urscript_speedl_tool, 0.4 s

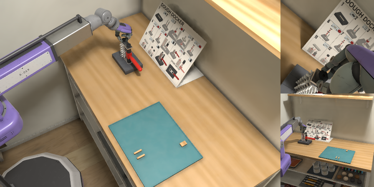R -87 1012 1205, 1 100 -1, 88 0 48, 15, tips 18 32 122, 23 65 123, 6 58 122, -8 29 64, -17 31 56. Base. Camera 1172, 0 78 63, 100 0 0

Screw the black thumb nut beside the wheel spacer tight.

speedl(in_tool([-0.001, 0.000, 0.000, 0.00, 0.00, 0.00]), a=5)
rq_move(200)
set_thumb([-0.001, -0.042, 0.011])
set_index([0.000, 0.033, 0.006])
set_middle([0.000, 0.018, 0.003])
set_ring([0.000, 0.000, 0.000])
set_little([0.000, 0.000, 0.000])
set_base([0.000, 0.000, 0.000])
